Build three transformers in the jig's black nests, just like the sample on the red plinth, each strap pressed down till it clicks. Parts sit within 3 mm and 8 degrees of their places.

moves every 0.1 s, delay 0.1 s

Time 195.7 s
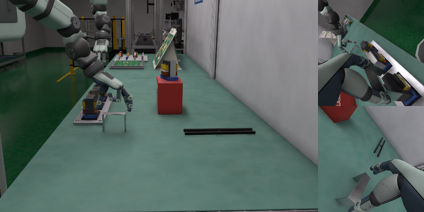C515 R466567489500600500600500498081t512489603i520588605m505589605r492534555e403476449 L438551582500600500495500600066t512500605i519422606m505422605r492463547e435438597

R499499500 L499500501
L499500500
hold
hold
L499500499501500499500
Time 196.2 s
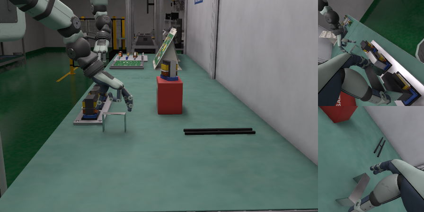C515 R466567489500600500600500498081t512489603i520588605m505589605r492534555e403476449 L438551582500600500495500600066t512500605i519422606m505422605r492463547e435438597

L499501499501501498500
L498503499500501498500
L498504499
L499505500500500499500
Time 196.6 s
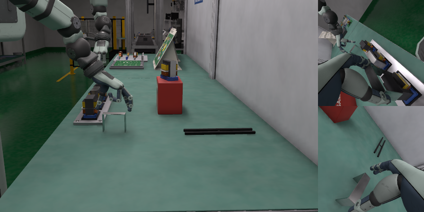C515 R466567489500600500600500498081t512489603i520588605m505589605r492534555e403476449 L438552582502600500496500600066t512500605i519422606m505422605r492463547e436438597

L499505500
L499505499
L499505499
L499505499
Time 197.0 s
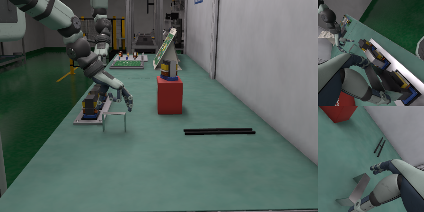C515 R466567489500600500600500498081t512489603i520588605m505589605r492534555e403476449 L439555582502600500496500600066t512500605i519422606m505422605r492463547e437441599

L498505500
L498505500
L498505500
L499505500
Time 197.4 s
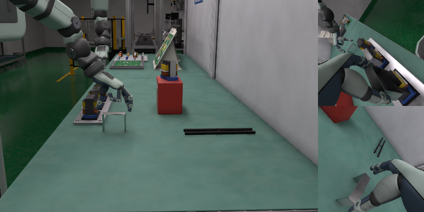C515 R466567489500600500600500498081t512489603i520588605m505589605r492534555e403476449 L438557582502600500496500600066t512500605i519422606m505422605r492463547e438443600

L499504500
L498504500
L498505500
L498505499
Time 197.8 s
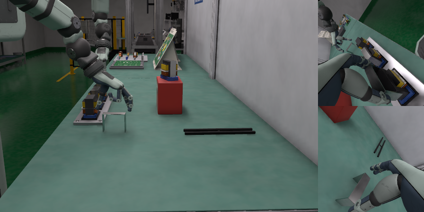C515 R466567489500600500600500498081t512489603i520588605m505589605r492534555e403476449 L438559582502600500496500600066t512500605i519422606m505422605r492463547e439445601

L499505499
L499504500
L498504500
L498504499
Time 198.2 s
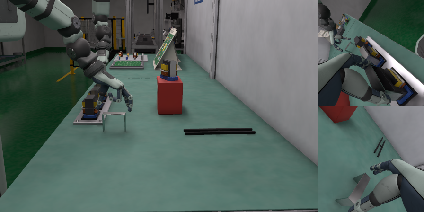C515 R466567489500600500600500498081t512489603i520588605m505589605r492534555e403476449 L439562582502600500496500600066t512500605i519422606m505422605r492463547e439447602

L498505499
L498505500
L498505500
L499505500
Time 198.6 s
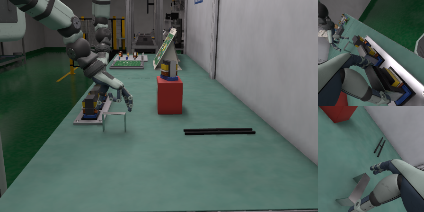C515 R466567489500600500600500498081t512489603i520588605m505589605r492534555e403476449 L438564582502600500496500600066t512500605i519422606m505422605r492463547e440450603

L500505499
L500505499
L499505499
L498505500
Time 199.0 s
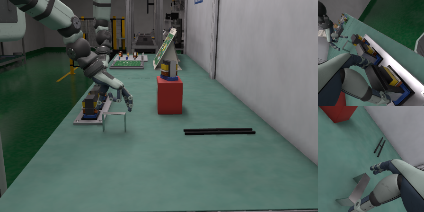C515 R466567489500600500600500498081t512489603i520588605m505589605r492534555e403476449 L439567582502600500496500600066t512500605i519422606m505422605r492463547e441452604

L498505500
L499505500
L499499500
hold
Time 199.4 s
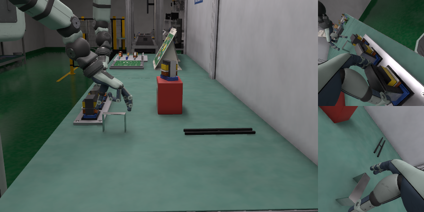C515 R466567489500600500600500498081t512489603i520588605m505589605r492534555e403476449 L438568582502600500496501600066t512501605i519423606m505423605r492463547e441453605

hold
hold
hold
hold
R499507499t500504501i500498501m500498500 L499500500t500485501i500507501m500507500
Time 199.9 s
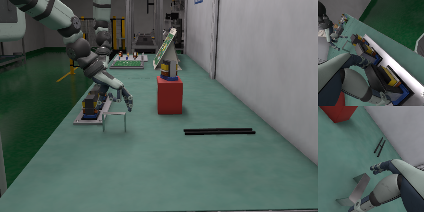C515 R466567489500600500600500498081t512489603i520588605m505589605r492534555e403476449 L438567582502600500496500600066t512501605i520423606m505423605r492463547e441453605

R499514499t500507501i500494501m500494500 L499501500t500497500i500502500m500502500
R499515500t500510501i500491501m500491500 Lt500501500i500499500m500499500
R499510500t500511501i500490500m500490500
R499505500i500491500m500490500 L499499500t500500501i500499500m500499500
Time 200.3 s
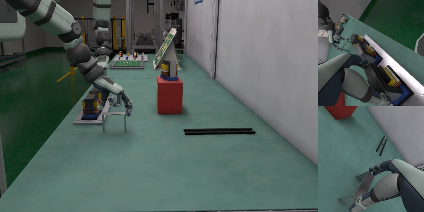C515 R466572489500600500600500498075t512495604i520582606m505584605r492534555e404479450 L438568582502600500496500600068t512502605i520422606m505422605r492463547e441453605

Rt501495499i500502500m500499500 L499497500t500500501i500499500m500499500
Rt500502501i500497501m500497500 L499494500t500503500i500496500m500496500
Rt500513503i499493501m500494500r500500498 L499492500t500505498i500495500m500490500r500501503
Rt501523502i499488500m500489499 L499489500t500506498i500496500r500502505
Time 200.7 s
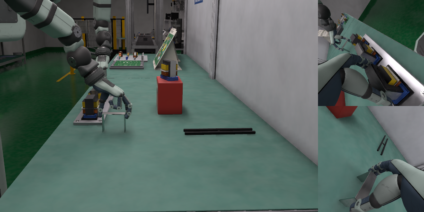C515 R466573489500600500600500498071t512495605i520580606m505579605r492534555e404480450 L439567582502600500496500600073t512505605i520419606m505419605r492463547e441452604

R498497499i499490500r500500498 L498486500i500495499m500495500r500502506
R499494499i500488500m500488499r500500498 L499485500t501502500i500497499r500501505
R499490500500499500500r500500498 L499485500r500501504
R495486503500493500500t500519501r500500498 L498485499
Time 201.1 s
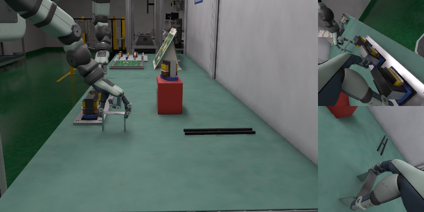C515 R466572489500600500600500498066t513500606i520578606m505578605r492534553e404479450 L439562582502600500496500600081t512510603i520413605m506411605r492466553e440448602

R492481507500486500500i499488500r500500498 L498486499
R488479511500480500500 L498490499
R486479516500475500500r500500498
R485481518500472500500
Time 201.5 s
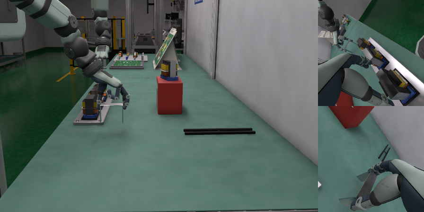C515 R464566492500600499599500516066t513499606i520578606m506578605r492534550e402472448 L439557582502600500496500600081t513510603i520412605m506411605r492466555e438443600

R485481520501471500500e494488492
R485482519501470500500r500501498
R485483517501470500500
R485483516500470500500
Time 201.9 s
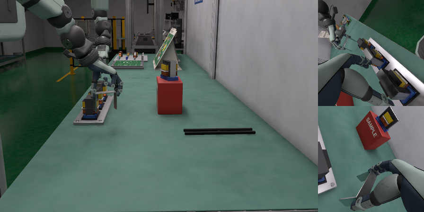C515 R458558500500600500584500555066t513499606i520578605m506578605r492534549e400466444 L439557582502600500496500600081t513510604i520412605m506411605r492466555e438443600

R484484518500470500500
R484484518500470500500r500501499
R484483518500471500500
R483483519500471501500
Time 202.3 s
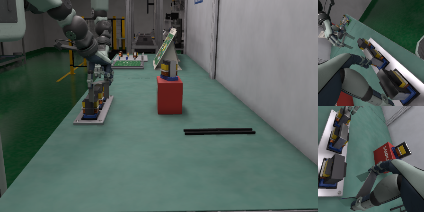C515 R452552507500600499552500585066t513499606i520578605m506578605r492535547e399461446 L439556582502600500496500600081t513510604i520412605m506411605r492466555e438443600

R482484520500471501500
R481488520501472500500e505497514
R483494519501476500500e505500514
R487505513500482500500e507507513
